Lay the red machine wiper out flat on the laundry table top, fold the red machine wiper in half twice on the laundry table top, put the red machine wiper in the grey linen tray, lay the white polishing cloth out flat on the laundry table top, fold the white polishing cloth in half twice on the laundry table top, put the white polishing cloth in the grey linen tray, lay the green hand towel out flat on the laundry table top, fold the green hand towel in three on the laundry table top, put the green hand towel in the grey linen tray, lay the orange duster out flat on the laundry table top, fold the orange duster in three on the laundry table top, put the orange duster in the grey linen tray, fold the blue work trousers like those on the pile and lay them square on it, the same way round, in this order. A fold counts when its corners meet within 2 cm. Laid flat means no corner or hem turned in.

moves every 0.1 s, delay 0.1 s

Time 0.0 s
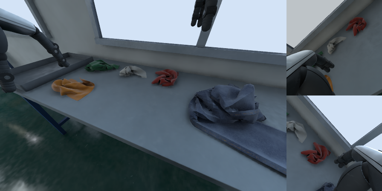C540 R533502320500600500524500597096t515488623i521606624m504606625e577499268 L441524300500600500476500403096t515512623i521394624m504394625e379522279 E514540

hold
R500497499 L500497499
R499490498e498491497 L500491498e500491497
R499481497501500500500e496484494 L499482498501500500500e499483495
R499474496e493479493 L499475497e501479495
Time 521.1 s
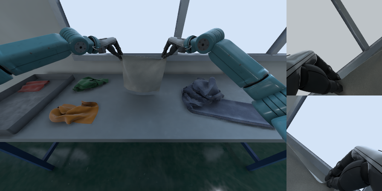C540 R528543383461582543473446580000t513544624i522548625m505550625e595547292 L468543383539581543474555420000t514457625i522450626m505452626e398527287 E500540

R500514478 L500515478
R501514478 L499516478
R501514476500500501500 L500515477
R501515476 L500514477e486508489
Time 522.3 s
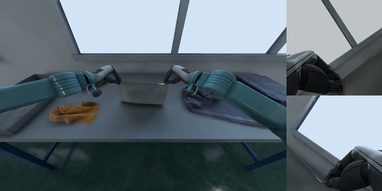C540 R529565353459578547475441577000t513544624i522548625m505550625e613563275 L468565353540578547476559423000t514457625i522450626m505452626e382543273 E500540

R501529468503499501500 L500527470503501499500
R500529470503498501500 L501528471503502499500
R499529472503498502500 L501529473503502498500
R499529473503498502500 L501530474503502497500
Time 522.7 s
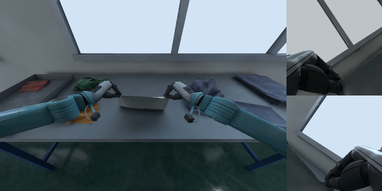C540 R529577340457575550475437573000t513544624i522548625m505550625e617572264 L468577341542575551475563426000t514457625i522450625m505452625e377553266 E500540

R499529473503497502500 L500531473503503497500e494518481
R499528473503497502500 L500530473503503498500e494516480
R499528474503497502500 L500529473503503498500e496517480
R500526478503498502500 L500526477503502498500
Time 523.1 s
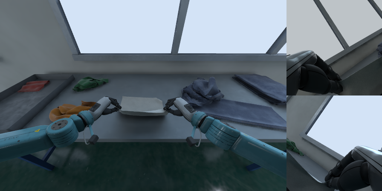C540 R528589328453571552475433570000t513544624i522548625m505550625e620579251 L468589330547571552475567430000t514458625i522451625m505452625e375561258 E500540

R501524481503499502500 L500523482503501498500
R501522483503499502500 L499520485503501499500
R500521484503499502500 L499520485503501499500
R500520485503499502500e493513474 L500521485503501498500
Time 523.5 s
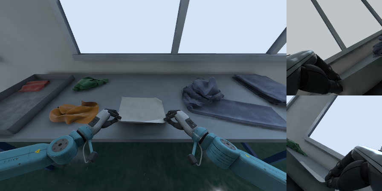C540 R529599319449567554476429566000t513544624i522548625m505550625e618587236 L468599321550567555476571434000t514458625i522451625m505452625e374569249 E500540

R500519486 L501519486
R500512491501500501500 L501512490501500499500
L500504496501500500500
R500501500 L500501500
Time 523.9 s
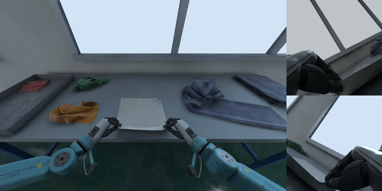C540 R529604316448565555477427564000t513544624i522547625m505549625e617591229 L469605317551565556477573436000t514458626i522451625m505452625e374572247 E500540

hold
hold
hold
R500482505497500498500 L500482504497500501500
R500464510494501497500 L500465508494499503500
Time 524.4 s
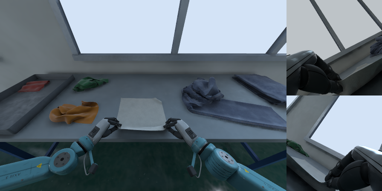C540 R529604316448565555477427564000t513544624i522548625m505550625e616591229 L468605317551565556477573436000t514458626i522451625m505452625e374572246 E500540

R500458512493501496500 L500458510493499504500
R499461512492501496500 L500459509493499504500e496470517
R499462514493501497500 L500461513493499503500
R499463517494502497500 L500463517494498503500
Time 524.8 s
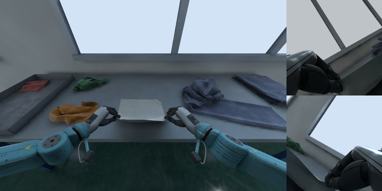C540 R529587321453574549474436572000t513544624i522548625m505550625e622576249 L468587321546573550474565428000t514458625i522451625m505452626e372559254 E500540

R499464519495502497500 L501464519495498503500
R499465520495502497500 L501464519495497503500
R500464520496502497500e492479531 L500463519495497503500
R500464521496502497500e491478530 L500463521495498503500
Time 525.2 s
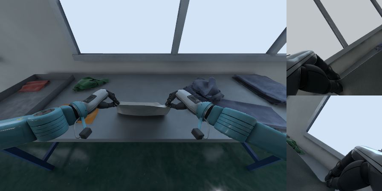C540 R529574328458579545474442577000t513544624i522548625m505550625e621571259 L468574328542578546474559424000t514457625i522450625m505452626e374553260 E500540

R500464528496502498500e488479530 L500464526496499502500
R499464535497501499500 L500465532497499501500
R500463537498500499500 L500465534497499500500
R500463535498500500500 L501464534498500500500e514478519
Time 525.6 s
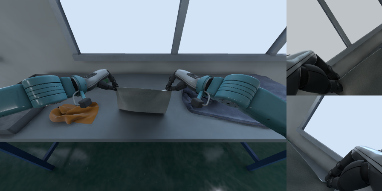C540 R528559339461582541474447581000t513544624i522548625m505550625e615562272 L468559339539582542474553420000t514457625i522450626m505452626e377543268 E500540

R500464534498500500500 L501463534498500501500
R499467536 L500465535
R499474543501500500500 L499473540501500500500
R500483549503501501500 L499483547503500499500
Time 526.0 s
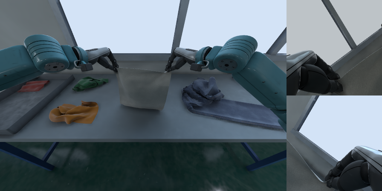C540 R528543356461584539473450582000t513544624i522548625m505550625e605552285 L468542355538584539473550418000t514457625i522450626m505452626e386533278 E500540

R501488553504501501500e477489517 L499490552504500499500e523496520
R501489553505501501500 L500491553504499499500e526496520
R501489551505500501500 L500490551505499498500e529497521
R500493549505501501500 L500493549505499498500e530499520
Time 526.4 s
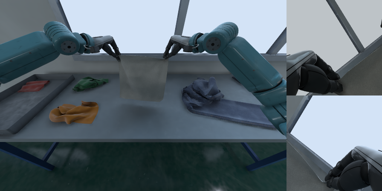C540 R528537378460581542473446580000t513544624i522548625m505550625e594547292 L468537377539581543474554420000t514457625i522450626m505452626e397532287 E500540

R500500545506503501500 L499499545505498499500
R500507539506504501500 L499504540506496500500
R501509536507505501500 L499507536507495500500
R501509536507505500500 L499508535507495500500
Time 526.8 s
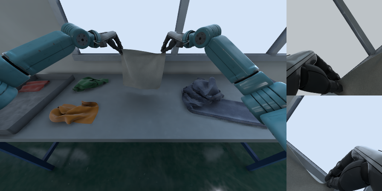C540 R528537396460578549477440576000t513544624i522548625m505550625e583545297 L468536395539578550477560424000t514457625i522450626m505452625e409533294 E500540

R500509537507505500500 L500510537506496500500
R500508535506505500500 L500510536506496500500
R501510521 L500512522504497500500
R501512505 L499512506502498500500
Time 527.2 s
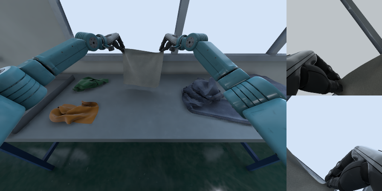C540 R528540409463574557481434573000t513544624i522548625m505550625e572542300 L468539409537574557481566427000t514457625i522450626m505452625e421535298 E500540

R501513498501501500500 L499513498
R501513496 L500513496
R501513491500500500500 L500513490499500500500e483502495
R500512483498499499500 L500512483498501501500e476501492
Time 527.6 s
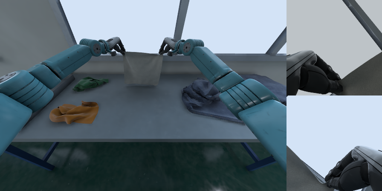C540 R528545410464573558482433572000t513544624i522548625m505550625e573546300 L468544410536573559482567428000t514457625i522450626m505453625e420538298 E500540

R500511479 L499511479498501501500
R500511478498499500500 L500513478497502500500
R500512474497497500500 L500513475497503500500
R501511468497495501500e528513487 L499511469497504499500
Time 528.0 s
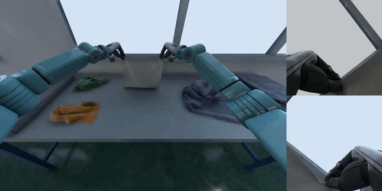C540 R528550402464574556481435573000t513544624i522548625m505550625e582553297 L468550402536574556481565426000t514457625i522450626m505453625e410540295 E500540

R501511465497495501500e529512485 L499511466497505499500
R501512465496495501500e527512485 L499512466497505499500
R501512468 L499514469497504500500
R501511471498498500500 L500512472
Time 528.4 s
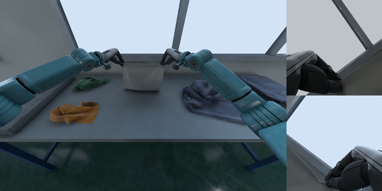C540 R528555388460576551476438575000t513544624i522548625m505550625e593559291 L468554388540576551477562425000t514457625i522450626m505452625e399544289 E500540

R500511473498499499500 L500511473498501500500
R499512473 L500511473498500500500
R499512473498500500500 L500511474498500500500e486505487
R500511472498500500500 L500511473498500501500
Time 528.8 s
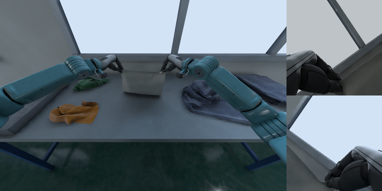C540 R528559376459577548475440576000t513544624i522548625m505550625e600564285 L468559376541577549476561424000t514457625i522450626m505452626e392549283 E500540

R501513468 L501513470
R500517465 L502517467500501500500
R500518464501499500500 L502518466501501499500
R499517466 L501517468
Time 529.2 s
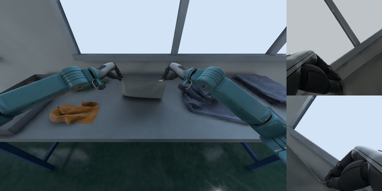C540 R529566361459578548475440576000t513544624i522548625m505550625e607572275 L468566362540578548475560424000t514457625i522450626m505452626e385555275 E500540

R499510479 L501510479
R500504493 L500504492500500500500
R500501500 L500501500
hold
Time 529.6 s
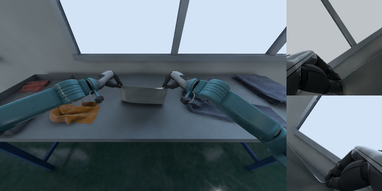C540 R529570354459578548475440576000t513544624i522548625m505550625e609574272 L468570355541577549476560424000t514457625i522450626m505452626e383558272 E500540

hold
hold
hold
hold
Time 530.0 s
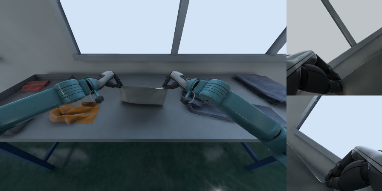C540 R528570354459578548475440576000t513544624i522548625m505550625e609574272 L468570355541577548476560424000t514457625i522450626m505452626e383558272 E500540

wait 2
R500508488501500501500 L500508488501500500500
R500517476 L499516476502500500500
R501520470502500501500 L499519469502500499500
R501520470503500501500e511513475 L499520469502500499500e490512480
